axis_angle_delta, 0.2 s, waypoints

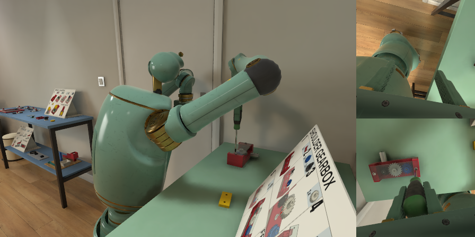R 469 -134 219, 1 -1 -100, -71 -70 0, 29. L 306 61 154, 0 0 -100, 63 -78 0, 75. Base. Camera -3 -829 399, 28 93 -22, 96 -30 -2

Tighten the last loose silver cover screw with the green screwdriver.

right position: 0.0 0.0 -0.8; rotation: 0.00 0.00 -1.00 7.0; gripper: 2.0
left position: 0.0 0.0 0.0
base: 0.0 0.0 0.0
